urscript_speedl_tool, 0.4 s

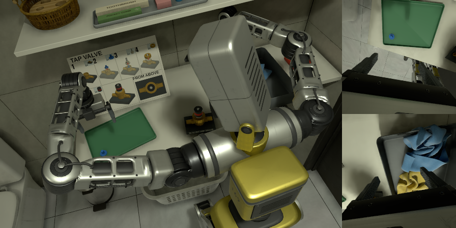R 152 771 970, 0 100 0, 95 0 31, 110. L -369 705 581, 0 100 0, 95 0 31, 110. Base. Camera 931, -10 76 64, 99 14 0

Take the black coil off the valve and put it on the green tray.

speedl(in_tool([0.000, 0.000, 0.000, 0.00, 0.00, 0.00]), a=5) # right
rq_move(0) # right
speedl(in_tool([-0.011, 0.000, 0.017, -0.08, 0.02, -0.11]), a=5) # left
rq_move(0) # left
set_base([0.000, 0.000, 0.000])
